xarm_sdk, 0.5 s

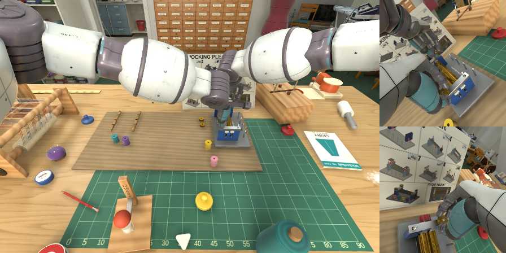R 908 -208 117, 1 0 -100, 75 -66 1, 12, tips 16 40 153, 34 70 154, 9 75 153. L 739 -131 117, 0 -1 -100, -95 31 -1, 10, tips 26 -40 152, 34 -75 155, 7 -67 151. Base. Head 0 41. Camera 192 1 584, 75 0 -66, 0 -100 0
right.set_servo_cartesian([907.9, -207.6, 117.1, 179.7, -0.2, 49.0])
right.set_gripper_position(86)
right.move_thumb(16.4, 40.3, 152.5)
right.move_index(34.5, 70.3, 153.7)
right.move_middle(8.7, 75.1, 153.4)
left.set_servo_cartesian([739.5, -130.6, 116.6, -179.6, -0.4, -108.1])
left.set_gripper_position(73)
left.move_thumb(25.9, -40.2, 152.3)
left.move_index(34.2, -74.8, 154.5)
left.move_middle(7.4, -66.9, 151.5)
base.move(0.0, 0.0, 0.0)
head.move(0.0, 41.4)

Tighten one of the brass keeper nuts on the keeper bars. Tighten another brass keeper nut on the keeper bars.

right.set_servo_cartesian([908.0, -208.8, 114.9, 180.1, 0.2, 49.0])
right.set_gripper_position(172)
right.move_thumb(19.9, 34.1, 152.3)
right.move_index(34.5, 82.2, 154.1)
right.move_middle(9.0, 83.8, 153.0)
left.set_servo_cartesian([740.0, -131.8, 114.7, -179.8, -0.4, -108.0])
left.set_gripper_position(160)
left.move_thumb(23.0, -33.8, 151.8)
left.move_index(33.9, -82.7, 153.9)
left.move_middle(8.2, -79.7, 152.3)
base.move(0.0, -0.1, 0.0)
head.move(0.0, 41.5)
